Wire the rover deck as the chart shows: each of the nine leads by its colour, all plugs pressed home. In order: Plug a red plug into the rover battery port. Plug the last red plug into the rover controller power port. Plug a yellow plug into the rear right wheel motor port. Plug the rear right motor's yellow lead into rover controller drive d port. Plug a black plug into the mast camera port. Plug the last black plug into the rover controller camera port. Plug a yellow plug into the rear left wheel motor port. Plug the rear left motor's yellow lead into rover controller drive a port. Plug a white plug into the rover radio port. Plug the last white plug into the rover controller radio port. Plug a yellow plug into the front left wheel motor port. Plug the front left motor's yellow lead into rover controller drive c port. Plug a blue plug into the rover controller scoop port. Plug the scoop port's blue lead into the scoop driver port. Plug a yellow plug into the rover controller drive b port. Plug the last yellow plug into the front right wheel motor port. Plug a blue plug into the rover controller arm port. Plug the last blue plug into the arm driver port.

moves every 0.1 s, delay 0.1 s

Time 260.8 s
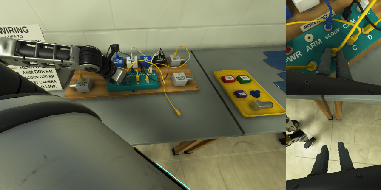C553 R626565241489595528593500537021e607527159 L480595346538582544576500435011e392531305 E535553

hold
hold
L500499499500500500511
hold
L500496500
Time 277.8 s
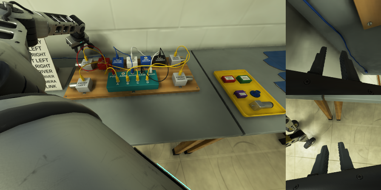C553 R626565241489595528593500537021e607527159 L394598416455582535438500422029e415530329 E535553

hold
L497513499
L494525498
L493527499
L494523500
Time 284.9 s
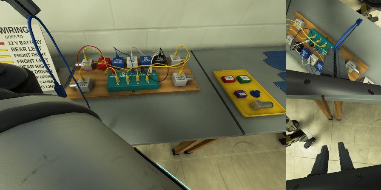C553 R626565241489595528593500537021e607528160 L454519306540592501416537461003e383509271 E535553

L522532497483509501500e505503534
L523530498483509501500
L527531498485509503500
L531534499487508504500
L532532500489507504500
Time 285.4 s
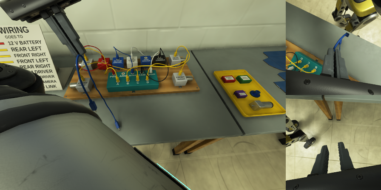C553 R626565241489595528593500537021e607528160 L467536304533588466408522467003e387512293 E535553

L530528500490507504500
L530527501491506504500e542559555
L534529502493505503500e545551542
L538531501496504503500e544541532
L539533502497502502500
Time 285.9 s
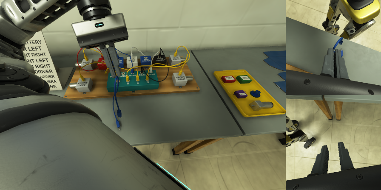C553 R626565241489595528593500537021e607528159 L484553304522582447404510475003e407537322 E535553

L538533503498501501500
L538533503499500501500
L538533503500499501500
L539533504500499502500
L539533504501499502500
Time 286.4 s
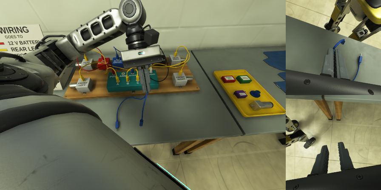C553 R626565241489595528593500537021e607528160 L505571305517580443403505477003e429554331 E535553

L539533504501498501500
L538534504502498501500
L538534505503498501500
L540532505503497501500
L541530505504497501500
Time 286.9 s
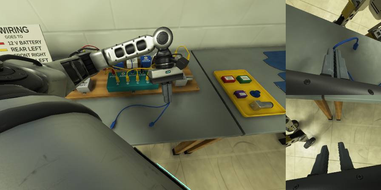C553 R626565241489595528593500537021e607528160 L526589307515582445403501475003e448563332 E535553

L543528506504496501500
L545526507505496500500
L545523507505495500500
L544519506506495499500
L541515506505495499500
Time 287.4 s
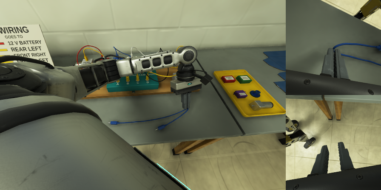C553 R626565241489595528593500537021e607528160 L549604309516586451405501469003e469567328 E535553

L533511506504496499500
L524508505503497499500
L512504503
hold
hold
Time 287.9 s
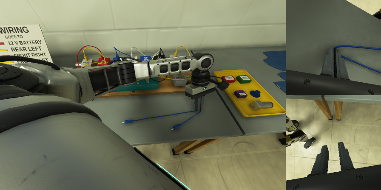C553 R626565241489595528593500537021e607528160 L564609311520589458407503464003e482566324 E535553

hold
L500500500500500500524
hold
hold
hold
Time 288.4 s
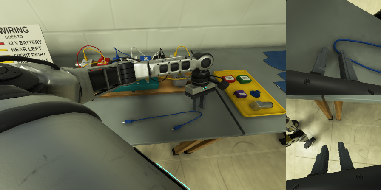C553 R626565241489595528593500537021e607528160 L564609311520589458407504464027e482566325 E535553

L499496502
L496482509
L493467515
L491457518501499501500
L492453518503497502500
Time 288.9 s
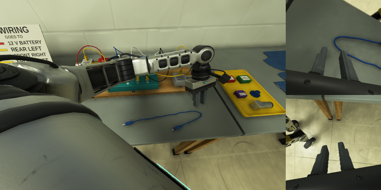C553 R626565241489595528593500537021e607528160 L563602315520589458407504464027e481563327 E535553

L495452517508493503500
L497453516511489505500
L497453513512488507500
L497453509511488508500e508460508
L495453508511487508500e506448509
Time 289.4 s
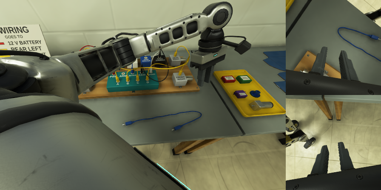C553 R626565241489595528593500537021e607528160 L560576323519595475413504451027e482549333 E535553

L493453508511487508495e502441507
L491453507511487509500e503438501
L487455505510487509500e499441497
L479459500509488509500e492446495
L469467496509488510500e486450494
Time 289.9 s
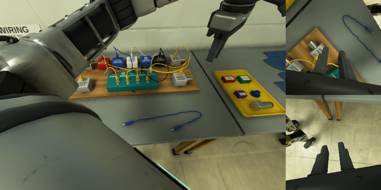C553 R626565241489595528593500537021e607528160 L556551327506600498427503432022e484519335 E535553

L459478492509487511500e478455494
L453489488508487511500e473461494
L450496485507487512500e472463491
L449499484506487512500e474463487
L449502482506487513500e476464483
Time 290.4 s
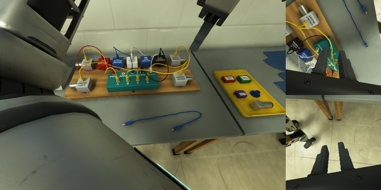C553 R626565241489595528593500537021e607528160 L534540322485598514445503417022e472495331 E535553

L451508481505488513500e481470483
L456519482504487513500e490484491
L464530485504487513500e502499499
L475540488503487514500e516509504
L483545489503488514500e526514505
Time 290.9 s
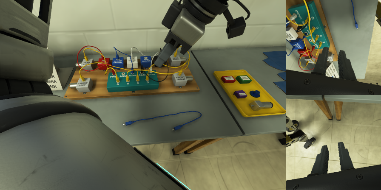C553 R626565241489595528593500537021e607528160 L509548313460590517466502406022e464483325 E535553

L488546489502488513500e531518505
L489546489502487513500
L490545488501487513500e531533508
L491545487501487513500
L491545486500487513500
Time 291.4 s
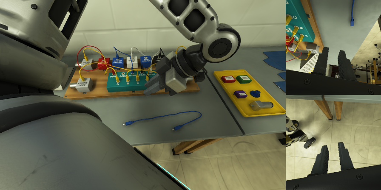C553 R626565241489595528593500537021e607528160 L502572307435576507489501401022e480495328 E535553

L492544485500488513500
L492542485499489512500
L492538487499490509500
L490530492499494505500
L491521496
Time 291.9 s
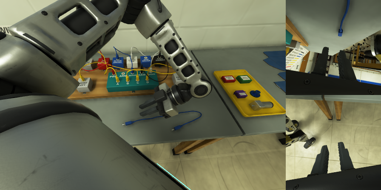C553 R626565241489595528593500537021e607528160 L497595300419558491511500401022e493516330 E535553

L495511499
hold
hold
L488507496500495500500e484513510
L477514491500490500500e473520515
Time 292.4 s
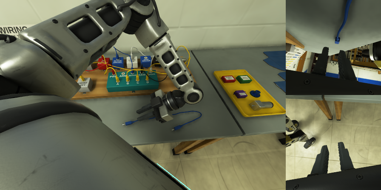C553 R626565241489595528593500537021e607528160 L494601299419557489513500401022e493521330 E535553

L476518491500491500500e474521514
L482516494500494500500e478522509
L489513496e484517506
L492511497500499500500e490514503
L497506499
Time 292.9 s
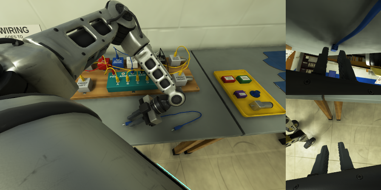C553 R626565241489595528593500537021e607528160 L484609295421557479525500403022e481532336 E535553

hold
hold
L500501500500500500479
hold
hold
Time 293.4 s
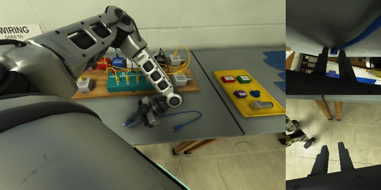C553 R626565241489595528593500537021e607528160 L484611295421557479526500403020e480534337 E535553

hold
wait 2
L504484500501498496500
L508467500502497492500
L508457500504495487500
L505454500505494485500
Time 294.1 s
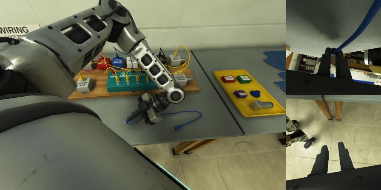C553 R626565241489595528593500537021e607528160 L485604295425562478528500404011e476528338 E535553

L503452501506493484500e460457501
L502453503506493484500e456460497
L502453504506493483500e453466493
L502453506507493484500
L502453509508493484500
